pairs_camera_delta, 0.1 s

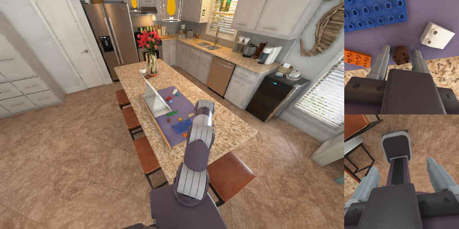R 406 442 297, 0 71 70, 24 68 -69, 94. L 216 136 989, 0 71 70, 99 -9 9, 46. Base. Head 76 45. Camera 1743, 0 -71 -70

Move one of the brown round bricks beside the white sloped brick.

R: position x=+0 y=+0 z=+0 | L: position x=+0 y=+0 z=+1 rotation rx=+0.1 ry=+0.0 rz=+0.0 grip=+2 | base forward=+0 left=+0 turn_left=+0.0
